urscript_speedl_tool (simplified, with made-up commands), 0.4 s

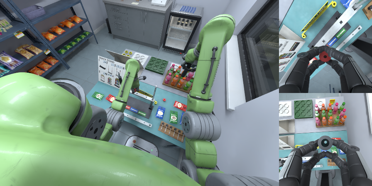R 280 381 397, 19 91 38, 89 0 -45, 17, tips 18 -16 146, 18 17 146, -18 5 145, -18 -5 145. L -42 632 398, 0 100 -1, 28 -1 -96, 0, tips 19 1 146, 18 -6 147, -18 -7 145, -18 8 147. Base. Camera 917, 0 86 51, 100 0 0

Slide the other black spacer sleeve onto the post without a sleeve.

right: speedl(in_tool([-0.012, -0.001, -0.014, -0.01, 0.01, 0.02]), a=5)
right: rq_move(251)
right: set_thumb([0.000, 0.000, 0.000])
right: set_index([0.000, 0.000, 0.000])
right: set_middle([0.000, 0.000, 0.000])
right: set_ring([0.000, 0.000, 0.000])
left: speedl(in_tool([-0.009, 0.009, -0.005, 0.01, 0.01, 0.00]), a=5)
left: rq_move(255)
left: set_thumb([0.000, 0.000, 0.000])
left: set_index([0.000, 0.000, 0.000])
left: set_middle([0.000, 0.000, 0.000])
left: set_ring([0.000, 0.000, 0.000])
set_base([-0.239, 0.014, -0.006])
